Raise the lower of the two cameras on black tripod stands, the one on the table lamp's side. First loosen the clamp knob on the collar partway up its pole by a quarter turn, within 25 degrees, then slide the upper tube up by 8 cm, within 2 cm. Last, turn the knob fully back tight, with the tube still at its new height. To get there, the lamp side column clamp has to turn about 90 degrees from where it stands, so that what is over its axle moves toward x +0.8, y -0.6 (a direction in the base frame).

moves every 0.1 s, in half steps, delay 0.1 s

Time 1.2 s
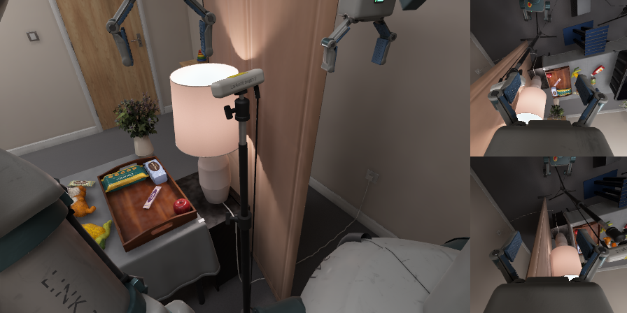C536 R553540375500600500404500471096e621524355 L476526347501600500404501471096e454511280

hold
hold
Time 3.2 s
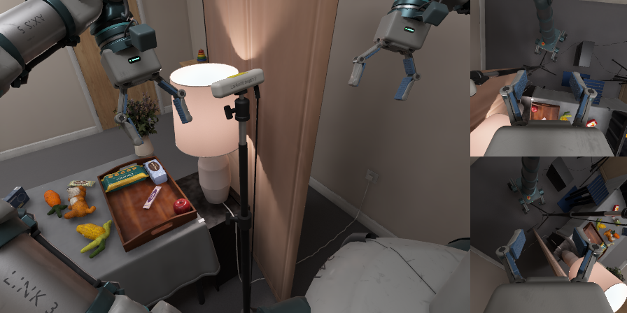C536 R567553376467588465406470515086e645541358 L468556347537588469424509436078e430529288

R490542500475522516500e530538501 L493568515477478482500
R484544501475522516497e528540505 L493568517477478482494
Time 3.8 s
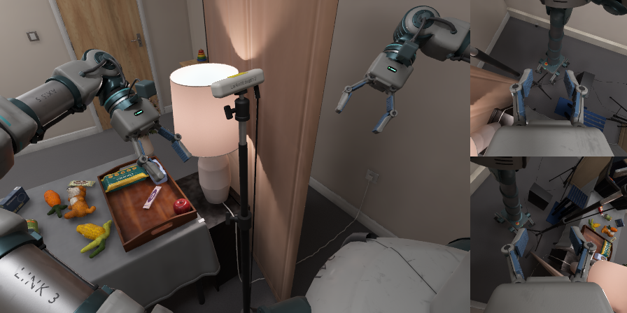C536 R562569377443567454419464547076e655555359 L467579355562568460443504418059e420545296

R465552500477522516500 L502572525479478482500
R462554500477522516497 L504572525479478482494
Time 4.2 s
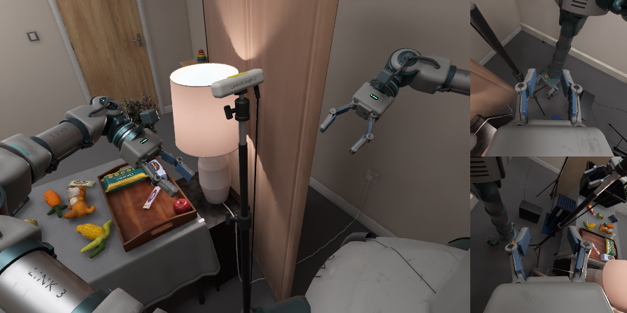C536 R553581378428551453433466566069e659563360 L467596361576552461457496410046e416557301

R453554502475524516500 L506574527479478482500
R451556502477522516500 L508572528479478482500
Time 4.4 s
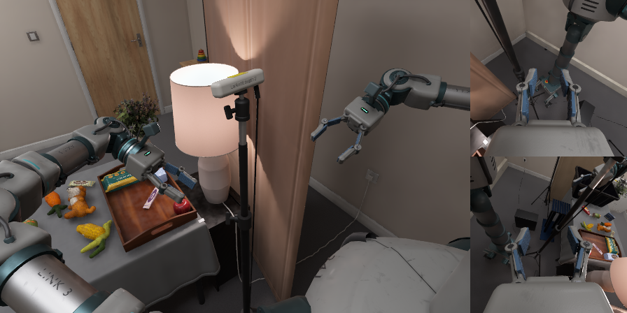C536 R549588379421542455441469575069e659567361 L467604364583543464464491407043e415565304

R451554500477522516500 L510572528479478482500
R449554500477522516503 L510572526479478482500
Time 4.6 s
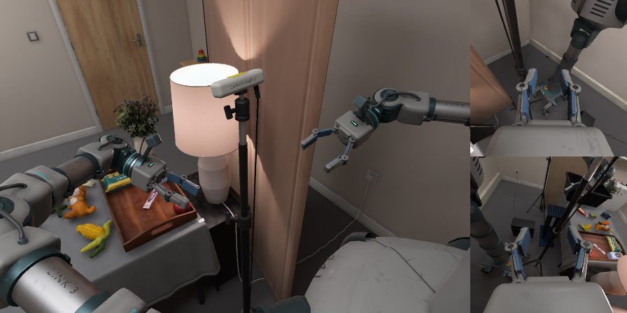C536 R543594379416533458449473582069e659571362 L468612368588534467471485406043e414571307

R447552501475524516500e482538525 L512572526479478482500e511552530
R445552499475524516497 L512572526479478482500
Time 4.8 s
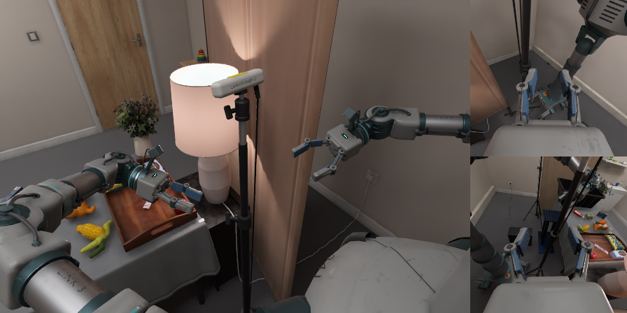C536 R537600380411525463457478588072e658576365 L469620371593525472477479405043e415577309

R445550499477522516500 L512570524479478482500
R445548499477522516500 L513570522479478482500
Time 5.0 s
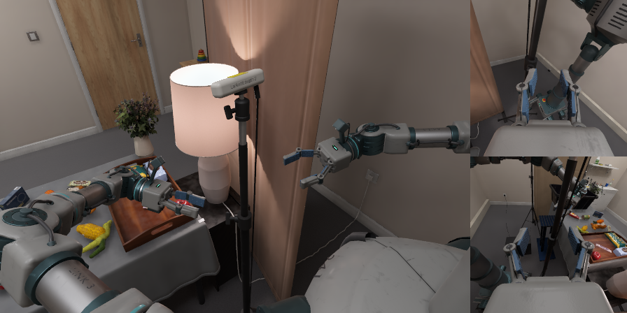C536 R531606380407516468466485593069e656580367 L470629374596516477483472406043e416583313

R447544499477522516500 L513564520480480485500
R456538499479520515500 L512554516482482487500
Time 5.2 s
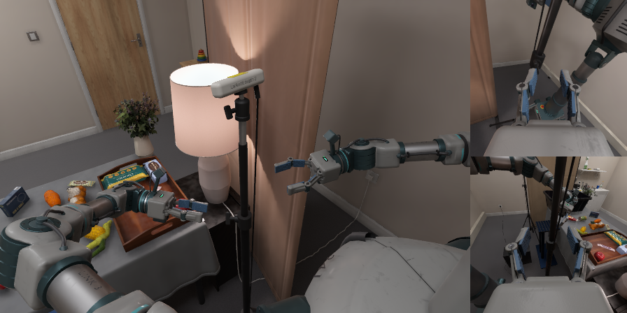C536 R525611380404508475474492596068e653588370 L472637377598508484488465407043e417590315

R468526497486516510500 L511538510487486490500
R483512495493510507500 L507522505493490493500e510522512
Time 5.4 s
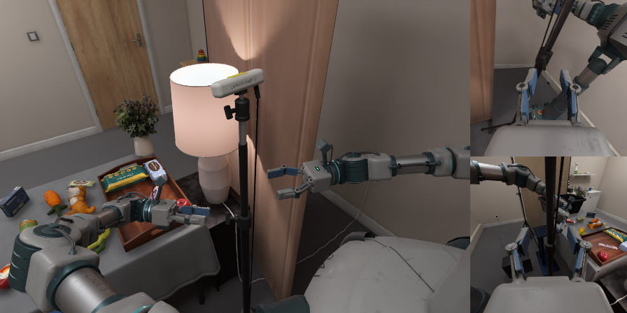C536 R521616380402503481481498598068e651597371 L473642379599502489491460409043e418596316

R493504495 L504508501
R498500498 L502500498498498500500
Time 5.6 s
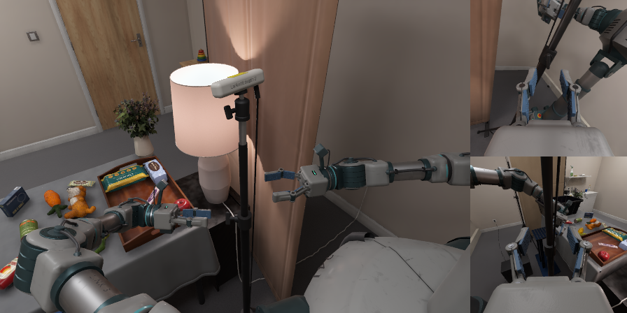C536 R519617380401500484484500599068e650601371 L473645379600500492493458410043e419598316

hold
R500496498500500500500
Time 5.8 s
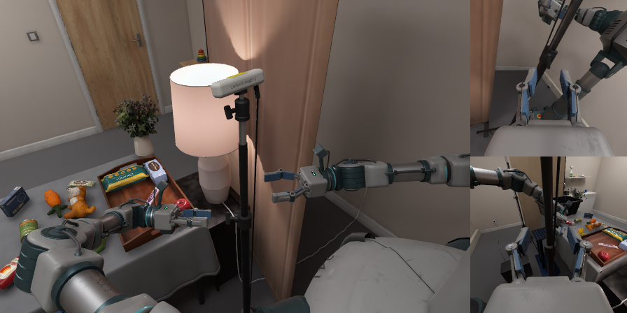C536 R519617380401500484484500599068e649602371 L473645379600500493493457410043e419599317

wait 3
R503496496 L503494496
R501494496 L503492494
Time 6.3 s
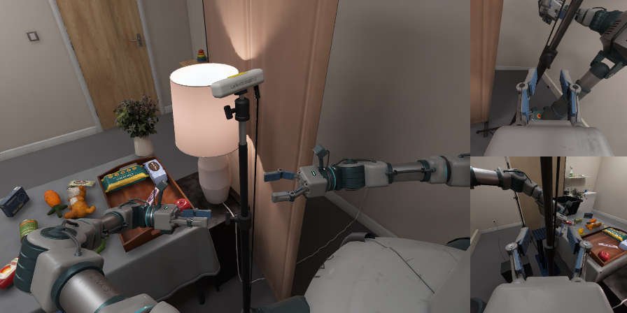C536 R519617380401500484484500599068e649602371 L473645379600500493493457410043e419599317

R501494496
hold
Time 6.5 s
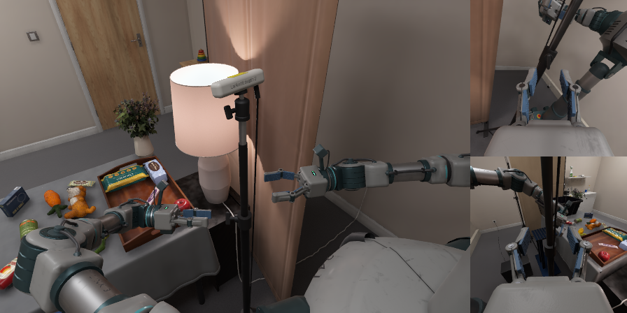C536 R519617380401500484484500599068e649602371 L473644379600500493493457410043e419598316

hold
R488498496 L515496496
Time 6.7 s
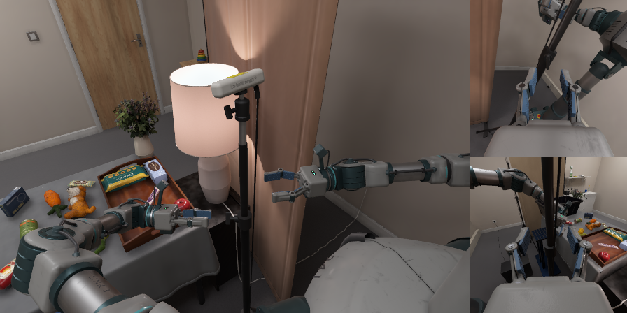C536 R519617380401500484484500599068e649602371 L473644379600500493493457410043e418598316

R471498493 L529496497
R453498490 L541498497502500500500
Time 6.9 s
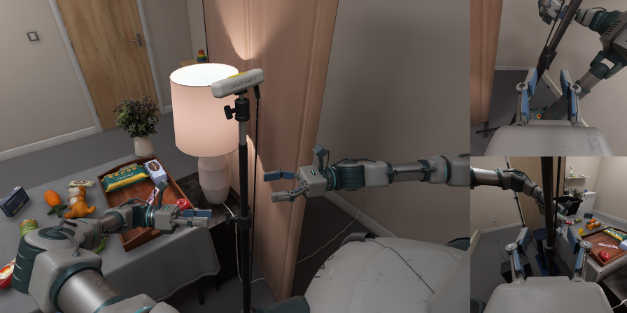C536 R518617380401500484484500599068e649603372 L474644379600500493493457410043e418598316

R441498490 L552498494
R441498488 L552496494502498500500
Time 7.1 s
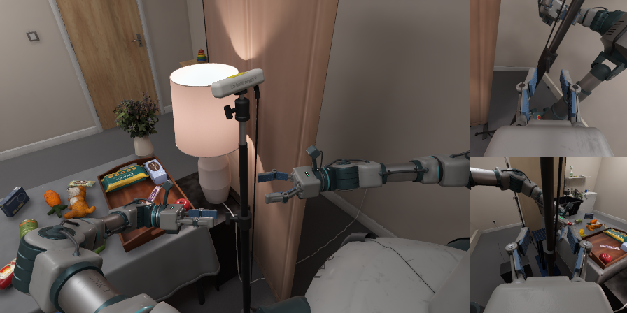C536 R513617379401500484484500599068e644604374 L479644379600500493493458410043e419598316

R449496490500502502488 L545496495502498500493
R465496490 L531498495
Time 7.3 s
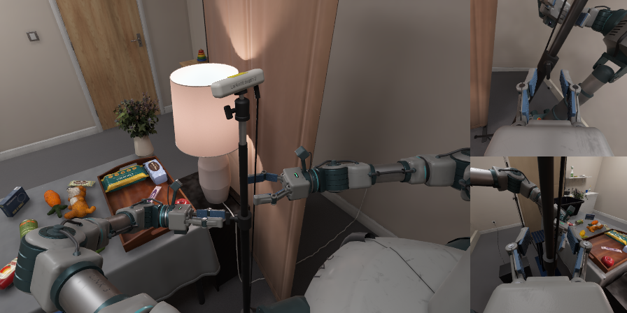C536 R506617378401500483483500599068e638606377 L485644379600500493494458409043e419598316

R481498493 L521498495e507498509
R492498497 L511496498
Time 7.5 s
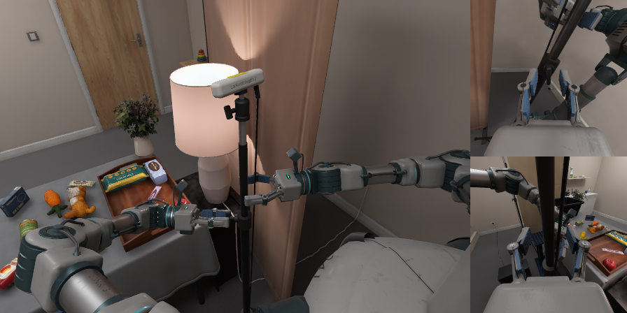C536 R502617377401500484484500599059e635609378 L488644378600500493494459409036e419598317

hold
hold
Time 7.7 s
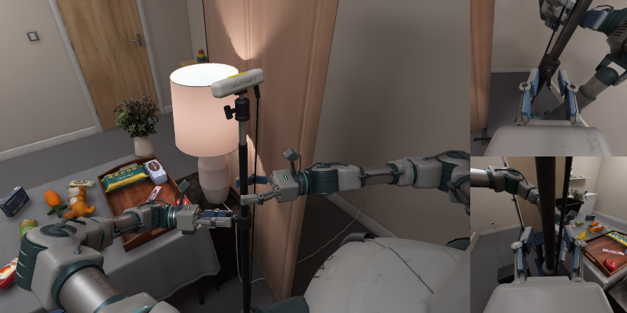C536 R501617377401499484484500599056e633609379 L489644378600500493494459409036e419597317

R502496498500500500460 L502498498500500500464
R502496498500500500460
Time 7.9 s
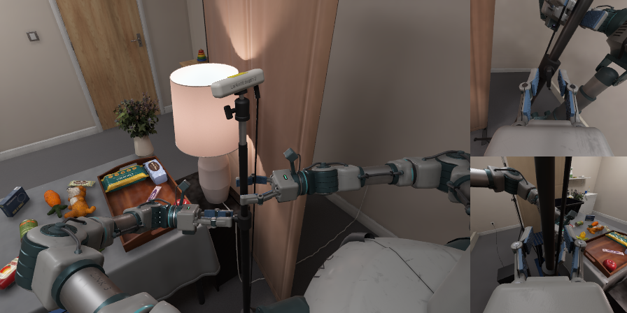C536 R500617377401499484484500599056e633609379 L489644378600500493494459409036e419597317

R502498498500500500460 L501496496
R502498498500500500460
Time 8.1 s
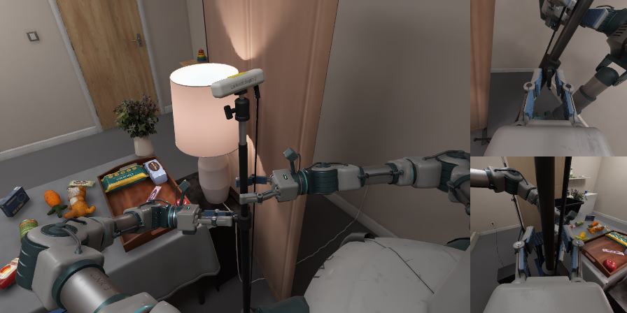C536 R500617377401500484484500599043e633609379 L489644378600500493494459409017e419598317

R503498496500500500475
hold
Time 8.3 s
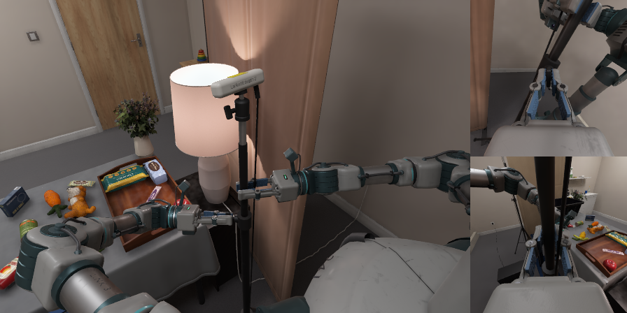C536 R501617377401500484484500599019e633609379 L489644378600500493494459409009e419598317

hold
hold
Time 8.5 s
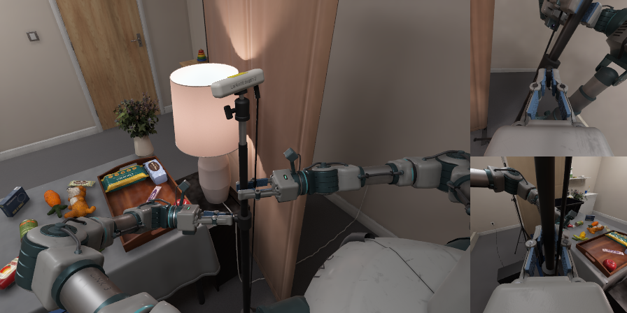C536 R501617377401500484484500599019e633609379 L489644378600500493494459409009e419597317

hold
L500496498477500502500
L500496498453500504500
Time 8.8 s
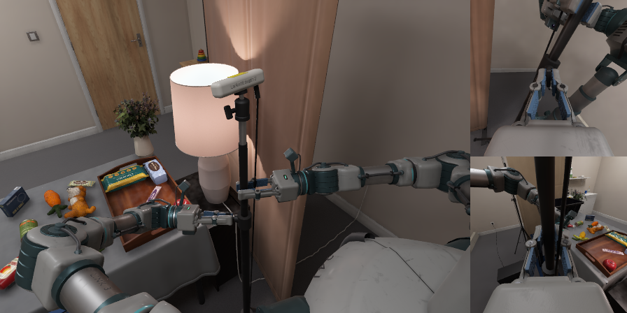C536 R501617377401500484484500599019e633609379 L489644378600500493494457410009e419597317

L500496498426500506500e505502507
L500496498405500509500e503506505
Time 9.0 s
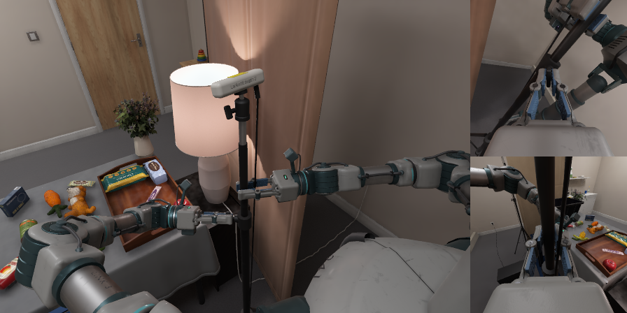C536 R501617377401500484484500599019e633609379 L489644378600500493495438422009e419597318

L500498498395498509500e502506502
L500498500393498509500
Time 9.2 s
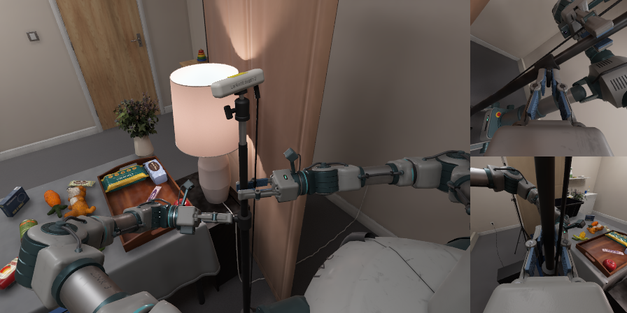C536 R501617377401500484484500599019e633609379 L489644378600500493497413450009e419597318

L500498500393500509500e505500505
L502498500397500509500e502510500
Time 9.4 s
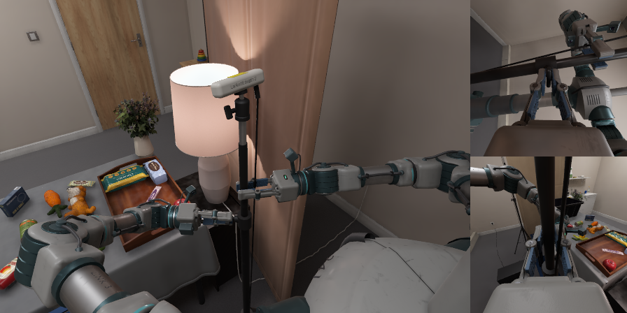C536 R501617377401500484484500599019e633609379 L489644378600500493499401488009e419596318

L500498500416498506500
L500498500440498504500
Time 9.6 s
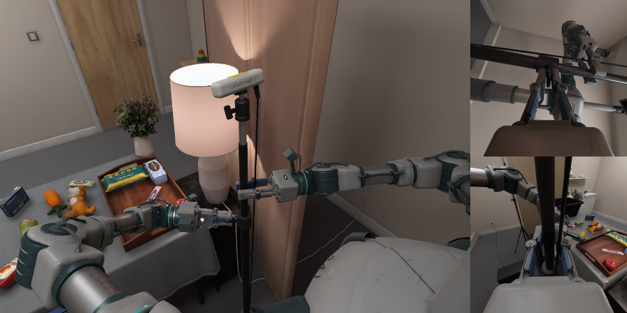C536 R501617377401500485485500599019e633609379 L489644378600500493502403525009e419597318

L500498500467500503500
L500498500488500502500
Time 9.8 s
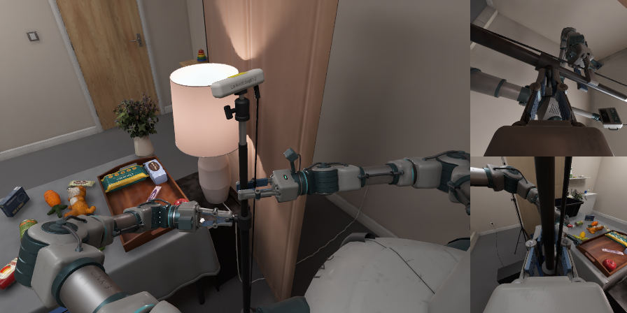C536 R501617377401500485485500599019e633609379 L489644378600500493503409542009e419596318

hold
hold
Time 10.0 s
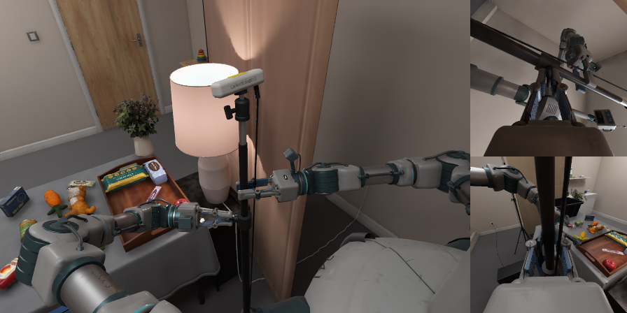C536 R501617377401500485485500599019e633609379 L489644378600500493503411545009e420596318

R502490498 L500500500
R502480498 L500502500
R503462496
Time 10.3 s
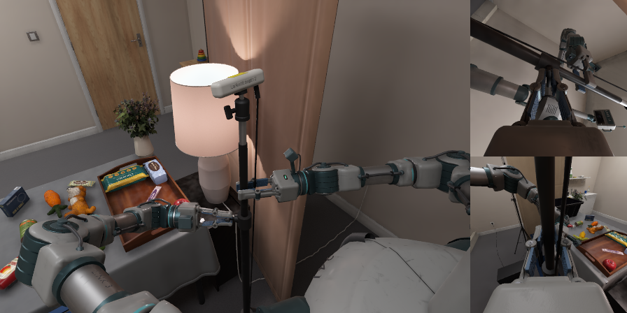C536 R501617377401500485485500599019e633609379 L489644378600500493503411545009e420596318

R503444496 L502504498
R503432494
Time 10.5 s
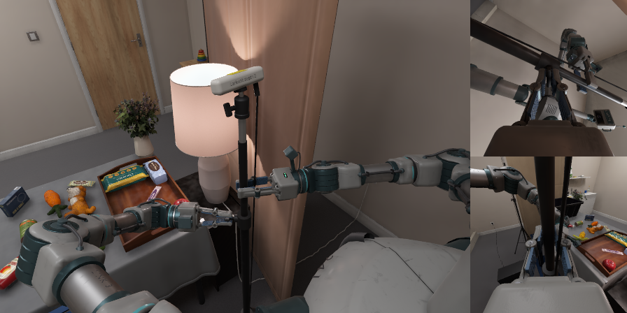C536 R500615377401500485485500599019e634607379 L489644378600500493503411545009e420596318

R503432494
R503438496
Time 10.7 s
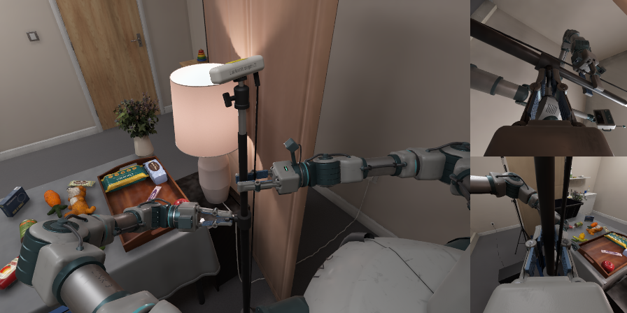C536 R500608377401500485485500599019e634602380 L489644378600500493503411545009e420596318

R503442496
R503454496
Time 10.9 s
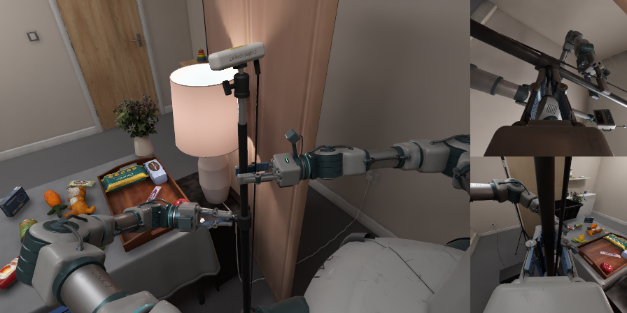C536 R501603377401501485485500599019e634597381 L489644378600500493503411545009e420596318

R503468496
R503480496
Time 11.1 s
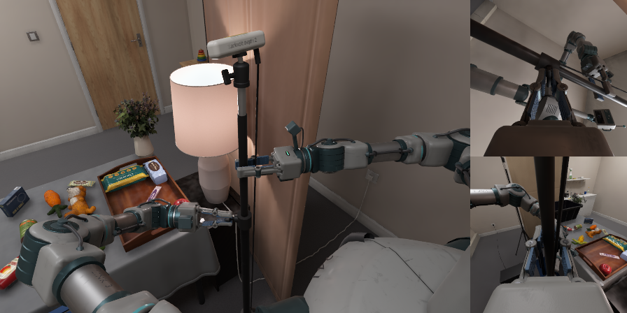C536 R501598377401501485485500599019e634594381 L489644378600499493503411545009e420596318

hold
hold
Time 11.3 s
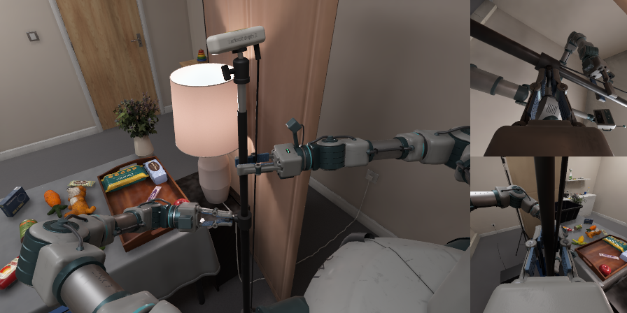C536 R501597377401501485485500599019e634593381 L489644378600499493503411545009e420596318

hold
hold
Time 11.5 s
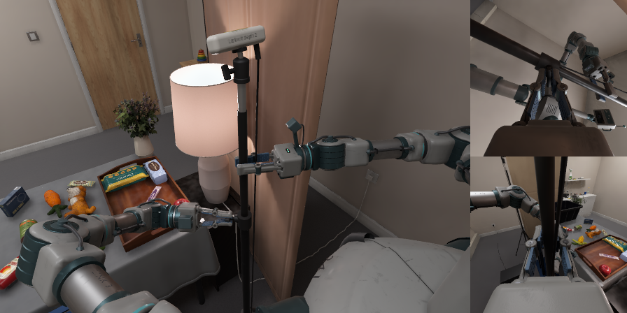C536 R501597377401501485485500599019e634593381 L489644378600499493503411545009e420596318

hold
L502502498531498499500
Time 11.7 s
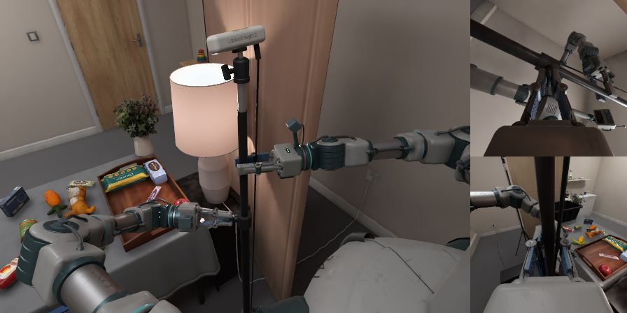C536 R501597377401501485485500599019e634593381 L489644378600499493503411545009e420596318

L502502498561498496500
L502502498586498496500
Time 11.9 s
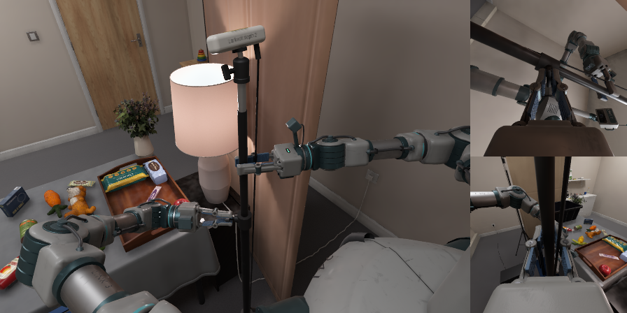C536 R501597377401501485485500599019e634593381 L489644378600499493502407537009e420597318

L502502498600498494500
L502502498607498493500
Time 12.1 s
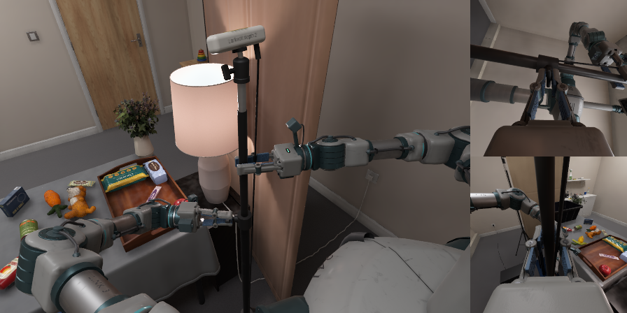C536 R501597377401501485485500599019e634593381 L489644378600500493500400508009e419600316

L502502498609500492500e501530492
L502502498605500493500
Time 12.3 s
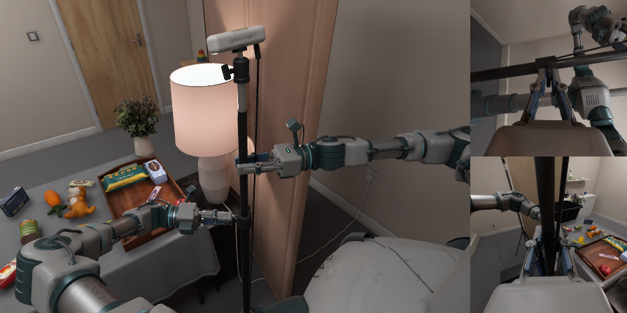C536 R501597377401501485485500599019e634593381 L489644378600500493498405470009e418603314

L502502498594500493500
L502502498578498495500
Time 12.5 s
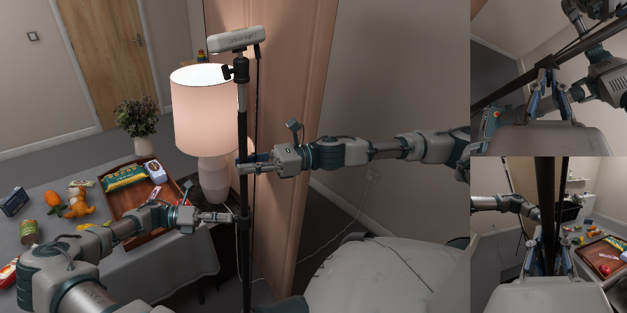C536 R501597377401501485485500599019e634593381 L489644378600500493495423436009e418605313

L502502498563498496500
L502502498549500498500e504510501
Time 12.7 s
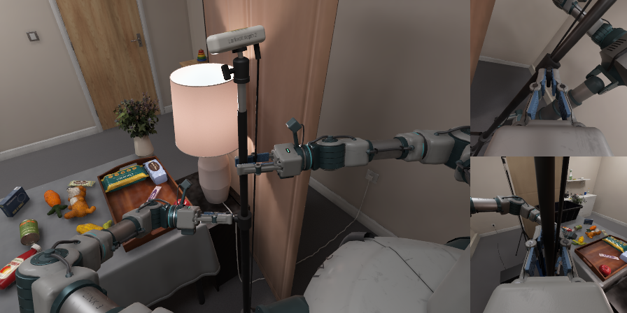C536 R501597377401500485485500599019e634593381 L489644378600500493494445417009e417608311

L502502498535500498500
L502502498529500499500
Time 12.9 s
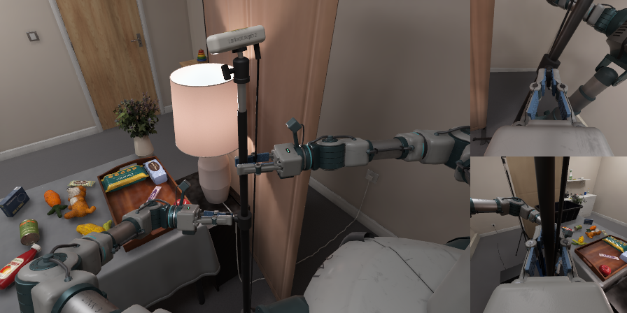C536 R501597377401501485485500599019e634593381 L489644378600500493494461408009e417609311

L502502498528498501500
R503494496500500500500 L502496498494500501500
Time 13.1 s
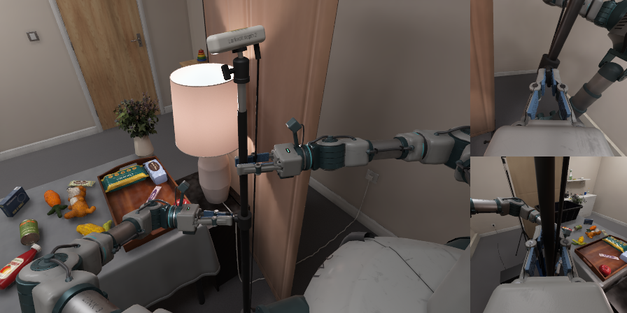C536 R501597377401500485485500599019e634593381 L489644378600499493493468406010e418610311

hold
hold
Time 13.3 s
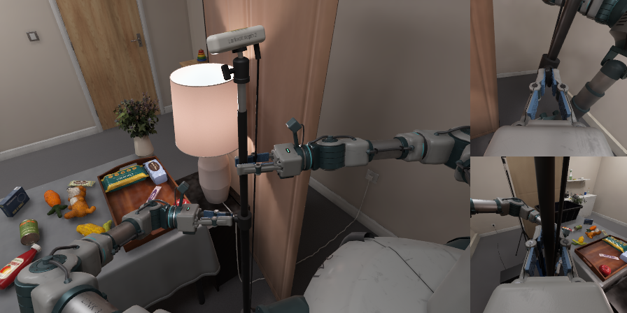C536 R501597377401501485485500599019e634593381 L489644378600500493494466406010e417610311

hold
hold
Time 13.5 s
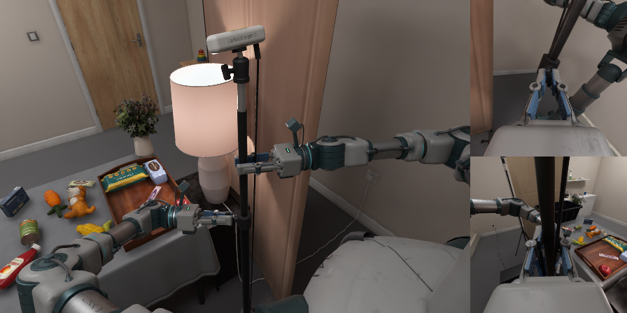C536 R500597377401501485485500599019e634593381 L489644378600499493493464407009e418610311

R503492496
hold
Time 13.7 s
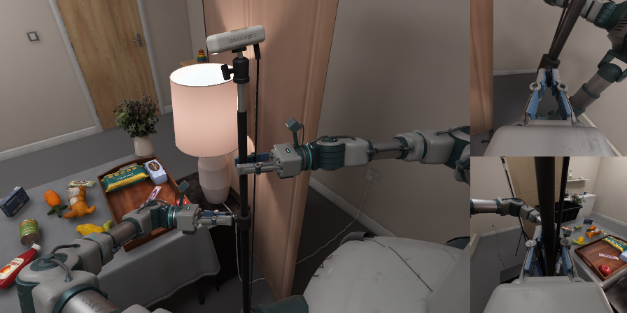C536 R500597377401501485485500599019e634593381 L489644378600500493493464407009e418610311

hold
hold
